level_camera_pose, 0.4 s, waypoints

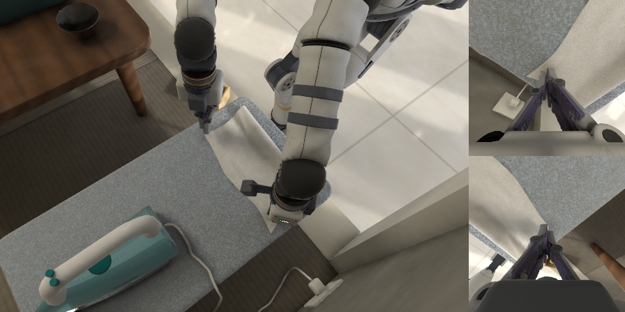R -44 627 400, 3 100 -5, -99 4 13, 0. L 116 666 196, 1 100 3, 23 -3 97, 1. Camera 879, 3 89 45, 100 -4 0
R489657350503600495401504513000 L529666299501600503523497597001

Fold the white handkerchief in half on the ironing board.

R489657350503600495401503513000 L529664298502600509522490597003
